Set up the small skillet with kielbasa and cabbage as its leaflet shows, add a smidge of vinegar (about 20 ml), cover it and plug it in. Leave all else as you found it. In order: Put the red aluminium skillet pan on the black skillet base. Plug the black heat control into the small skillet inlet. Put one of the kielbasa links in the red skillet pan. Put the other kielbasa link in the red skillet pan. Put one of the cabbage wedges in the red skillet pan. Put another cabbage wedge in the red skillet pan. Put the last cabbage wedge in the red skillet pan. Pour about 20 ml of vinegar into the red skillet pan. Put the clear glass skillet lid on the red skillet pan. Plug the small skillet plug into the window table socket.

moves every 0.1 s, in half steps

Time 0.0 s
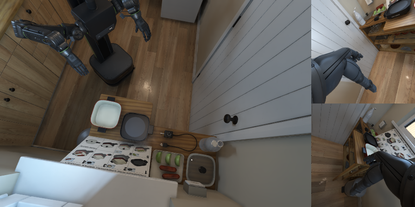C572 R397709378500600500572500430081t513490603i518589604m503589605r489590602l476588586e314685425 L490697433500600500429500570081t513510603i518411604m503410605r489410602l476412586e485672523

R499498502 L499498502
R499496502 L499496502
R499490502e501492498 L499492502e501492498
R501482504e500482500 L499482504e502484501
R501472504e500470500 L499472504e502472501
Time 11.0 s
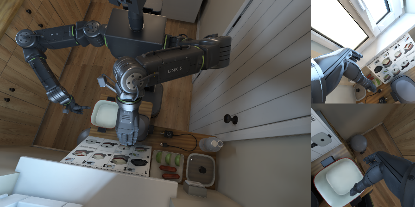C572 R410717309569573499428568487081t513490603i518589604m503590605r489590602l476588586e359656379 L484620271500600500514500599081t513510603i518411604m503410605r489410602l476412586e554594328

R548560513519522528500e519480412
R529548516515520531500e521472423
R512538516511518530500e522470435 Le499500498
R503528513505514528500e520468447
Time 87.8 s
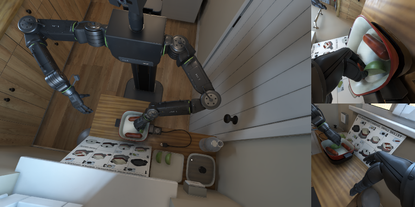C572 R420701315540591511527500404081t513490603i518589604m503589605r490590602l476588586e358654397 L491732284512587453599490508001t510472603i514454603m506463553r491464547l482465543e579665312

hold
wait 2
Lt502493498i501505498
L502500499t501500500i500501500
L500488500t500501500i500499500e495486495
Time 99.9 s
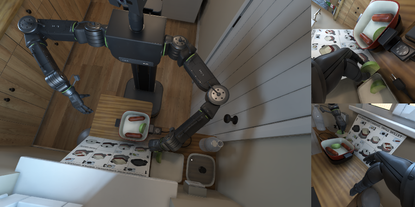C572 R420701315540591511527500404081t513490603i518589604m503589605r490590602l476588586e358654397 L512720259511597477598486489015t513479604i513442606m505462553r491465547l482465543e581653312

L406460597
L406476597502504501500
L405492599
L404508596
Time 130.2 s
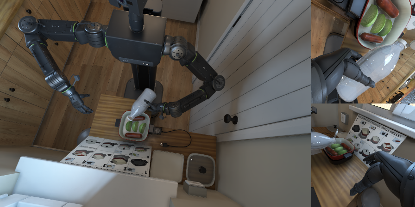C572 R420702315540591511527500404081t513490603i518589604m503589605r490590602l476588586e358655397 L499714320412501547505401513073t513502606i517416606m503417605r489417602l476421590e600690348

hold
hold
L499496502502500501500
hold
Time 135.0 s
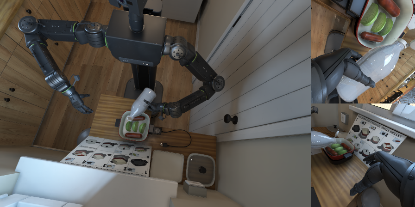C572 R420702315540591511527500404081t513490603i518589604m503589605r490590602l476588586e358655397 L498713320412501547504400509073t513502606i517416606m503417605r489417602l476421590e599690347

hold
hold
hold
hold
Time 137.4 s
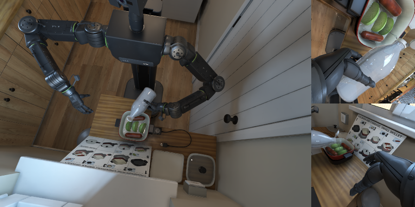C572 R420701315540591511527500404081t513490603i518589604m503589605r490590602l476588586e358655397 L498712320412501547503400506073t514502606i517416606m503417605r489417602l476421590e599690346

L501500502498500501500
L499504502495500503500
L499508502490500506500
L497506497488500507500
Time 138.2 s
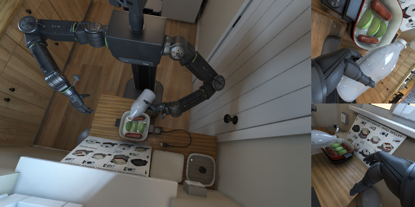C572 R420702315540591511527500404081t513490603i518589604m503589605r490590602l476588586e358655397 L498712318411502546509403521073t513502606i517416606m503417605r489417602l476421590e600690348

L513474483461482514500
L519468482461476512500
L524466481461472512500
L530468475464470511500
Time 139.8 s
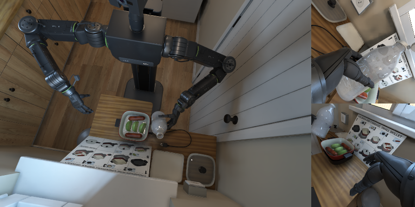C572 R420701315540591511527500404081t513490603i518589604m503589605r490590602l476588586e358655397 L524704288405508469470445578073t511502605i517417606m503417605r489417602l476421590e611679372

L578510463477454486500
L576510464477456486500
L576510464477456486500
L578510465477456486500
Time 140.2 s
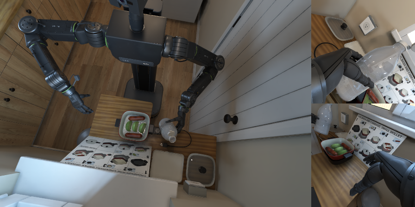C572 R420701315540591511527500404081t513490603i518589604m503589605r490590602l476588586e358654397 L537705281416510447448459575073t511502605i517417606m503417605r489417602l476421590e604694383

L579510467477456486500
L581512470479454486500e424578537
L581516474483454485500
L582518479486454484500
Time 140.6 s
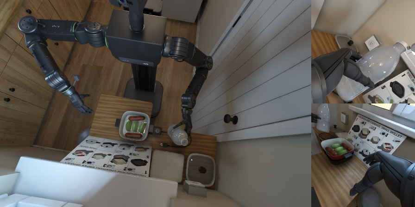C572 R420701315540591511527500404081t513490603i518589604m503589605r490590602l476588586e358654397 L550707275432509427428474564073t511502605i517417606m503417605r489417602l476421590e593706390

L585522484488454482500
L589526487490452483500
L590528487490452483500e409560507
L590528487490452483500e408556496
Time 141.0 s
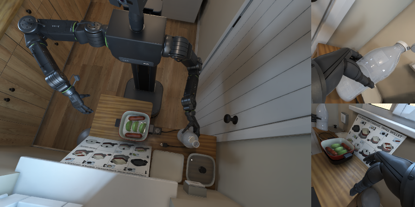C572 R420701315540591511527500404081t513490603i518589604m503589605r490590602l476588586e358654397 L565711272453509412412486545073t511502605i517417606m503417605r489417602l476421590e580716393

L591528485490452483500e407552483
L593528486490454483500
L595530486489456487500
L599534485484458490500
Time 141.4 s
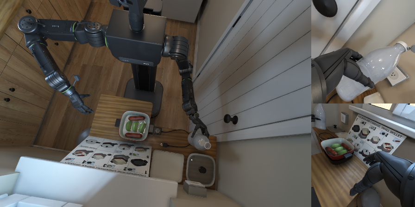C572 R420701315540591511527500404081t513490603i518589604m503589605r490590602l476588586e358654397 L581715269477507403403498523072t511502605i517417606m503417605r489417602l476421590e566724390

L598540483481462495500e379540432
L588548482482468499500
L569552483485476502500
L544550489
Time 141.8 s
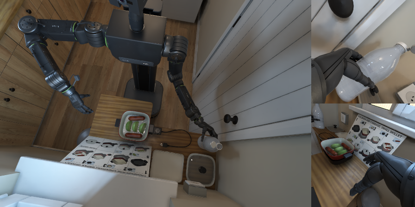C572 R420702315540591511527500404081t513490603i518589604m503589605r490590602l476588586e358654397 L597721266495497400400502505072t511502606i517417606m503417605r489417602l476421590e547729378

L522546494495492503500
L507534498
L500522500
hold
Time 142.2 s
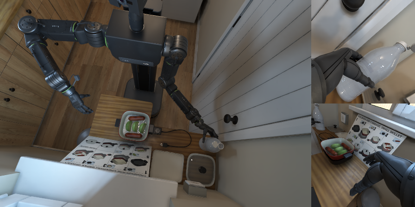C572 R420701315540591511527500404081t513490603i518589604m503589605r490590602l476588586e358654397 L600727265498495400400502502072t512502606i517417606m503417605r489418602l476421590e534729368

L500506500
Lt501469500
hold
hold
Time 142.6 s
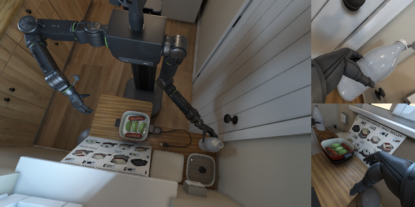C572 R420701315540591511527500404081t513490603i518589604m503589605r490590602l476588586e358654397 L600728265499495400400502501072t512502606i517417606m503417605r490418602l476421590e532729367

hold
hold
hold
L502498501
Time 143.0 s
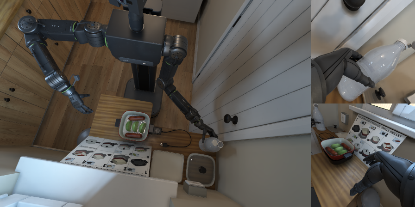C572 R420702315540591511527500404081t513490603i518589604m503589605r490590602l476588586e358654397 L600728265499495400400502501072t512502606i517417606m503417605r490418602l476421590e532729367

Lt499469500
hold
hold
hold
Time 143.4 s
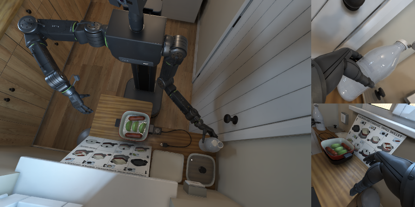C572 R420702315540591511527500404081t513490603i518589604m503589605r490590602l476588586e358654397 L600728265499495400400501501072t511502606i517417606m503417605r489418602l476421590e533729367

L501502502t500484502i500508502m500506500r500502500
Lt501500500i501500500m501500500r501500500
L501502502t500501500i500499500m500499500r500499500l500499500
Lt500501500i500499500m500498500r500498500l501500500
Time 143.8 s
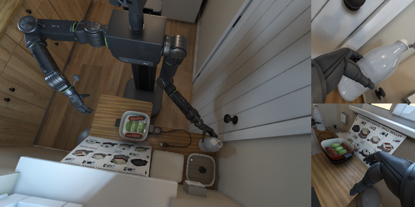C572 R420702315540591511527500404081t513490603i518589604m503589605r490590602l476588586e358654397 L600728265499495400400501501076t511505605i518417606m504417605r490417602l476420590e532729367

Lt501500500i500498499m500497500r500497500l500497499
Lt501501500i500497499m500497500r500497500l500497499
Lt501509496i500487494m500490497r500489497l500492496
Lt500516492i500487492m500488495r500487495l500490494
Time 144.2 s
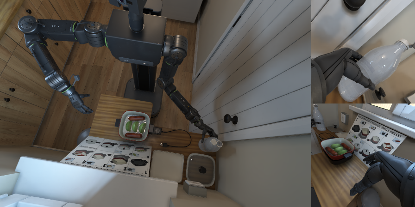C572 R420702315540591511527500404081t513490603i518589604m503589605r490590602l476588586e358654397 L600728265499495400400501501081t512507604i517414605m503412605r490412602l476416588e532729367

Lt501511494i500488493l500488491
Lt501506497i500495496r500495498
L501500502i500498499l500497497
L503500505l499497498
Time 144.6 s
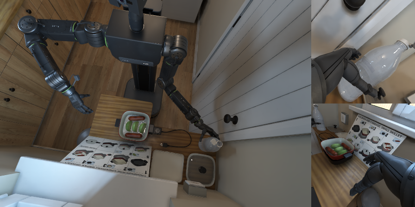C572 R420702315540591511527500404081t513490603i518589604m503589605r490590602l476588586e358654397 L600728265499495400400501501081t513519599i517402599m503402601r490402598l477407582e532729367

L503498513
L501496527
L500494546l500499499
L500492560500498500500
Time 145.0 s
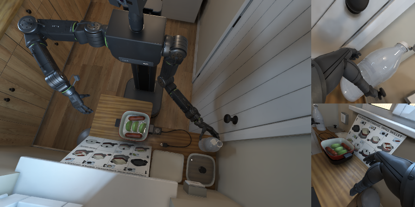C572 R420702315540591511527500404081t513490603i518589604m503589605r490590602l476588586e358654397 L600728268499495400400501501081t513519599i517403599m503402601r490402598l476405580e533729372

L494490567506492502500
L482490568512484501500e534496598
L473492561518478503500e537492593
L472494550518476503500e531490570
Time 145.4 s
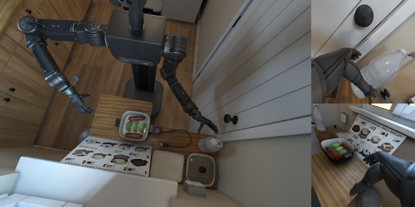C572 R420701315540591511527500404081t513490603i518589604m503589605r490590602l476588586e358654397 L598727279506501400400501494081t513519599i517403599m503402601r490402598l476404580e538729387

L479498534515482504500e522492543
L487498517e513496522
L496500507504496501500e506498508
hold
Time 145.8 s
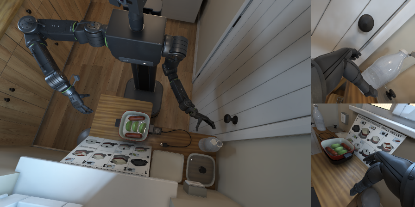C572 R420702315540591511527500404081t513490603i518589604m503589605r490590602l476588586e358654397 L595727283514508401401500486081t513519599i517403599m503402601r490402598l476404580e541728392

hold
hold
hold
Lt500499500i501501501r500502500
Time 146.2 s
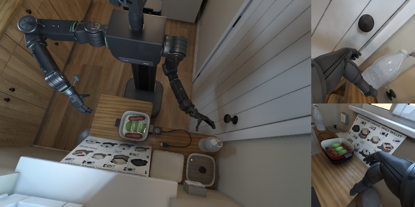C572 R420702315540591511527500404081t513490603i518589604m503589605r490590602l476588586e358654397 L595727283514508401401500486081t513519599i517403599m503402601r490402598l476404580e541728392

Lt500497502i501504503m501503502r500520503l500507505
Lt500494503i502506504m501505503r500551492l502533510
Lt500493504i502507504m502507504r501557471l505557494
Lm501506503r502541458l505553469
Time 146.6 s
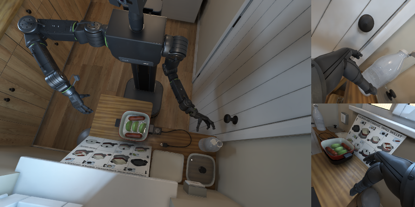C572 R420702315540591511527500404081t513490603i518589604m503589605r490590602l476588586e358654397 L595727283514508401401500486081t513514602i519408603m504407603r490451590l477439590e541728392

Ll505528461
Ll502507477
hold
Lr500500498l500500498
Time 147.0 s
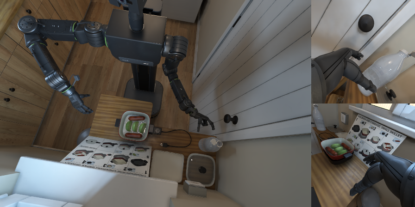C572 R420702315540591511527500404081t513490603i518589604m503589605r490590602l476588586e358654397 L595727283514508401401500486081t513511603i520411604m505411605r491466558l482468553e541728392

L499498502t500497501i500506501m500503500r500500497l500499497
L488496499504502501500t500492501i500511501m500509500e518498509
L474492497510504501500t500489501i500513501m500512500e535496516
L450486495520508501500t500488500i500505500m500511500e545494518
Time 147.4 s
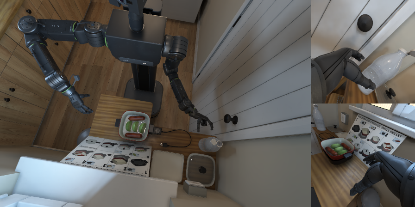C572 R420702315540591511527500404081t513490603i518589604m503589605r490590602l476588586e358654397 L594726283514509401401500486075t513506604i520419605m505416605r491466556l482467550e543728393

L428482491530512504500t500495500i500504500m500505500e555492513
L416478473538516504500i500501500m500501500e576492487
L416478451543518503500t500492500i500506500m500505500r500500499l500500499e590494450
L425480424546518500500t500498500i500501500m500502500r501500500l500501500e577500405
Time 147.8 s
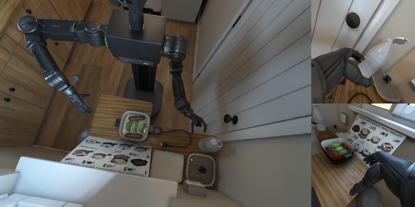C572 R420701315540591511527500404081t513490603i518589604m503589605r490590602l476588586e358654397 L581723279507528404400500493060t513497605i520425605m505424605r491466555l482467550e553727392

L438480400548520500500e543504371
L446476384548520498500e512500346
L453474375548520498500e480494335
L461474376546520498500r499500500e468482334
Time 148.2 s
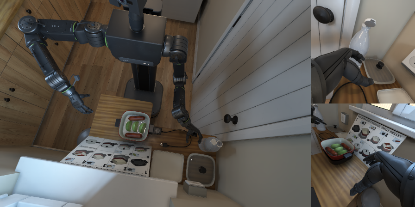C572 R420701315540591511527500404081t513490603i518589604m503589605r490590602l476588586e358654397 L571721261498552415400502503058t513496604i520426605m505426605r492467555l482468550e557727369

L473478379546520498500e463470339
L500488386546520498500e475458353
L530498394545518495500e486448366
L567510404545518494500e493440380
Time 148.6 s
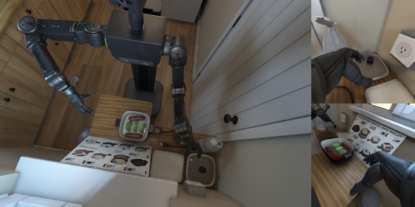C572 R420702315540591511527500404081t513490603i518589604m503589605r490590602l476588586e358654397 L568720245492570429401501513058t513496604i520426605m505426605r491467555l482468550e553722345

L590520410543518493500e513430392
L601522417541518492500
L599522425539516492500
L582516443531512494500
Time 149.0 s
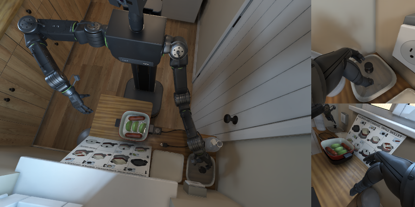C572 R420701315540591511527500404081t513490603i518589604m503589605r490590602l476588586e358654397 L583724229489587453403501525058t513496604i520426605m505426605r491467555l482468550e556709328

L562514461522508496500
L538508481511504497500
hold
hold
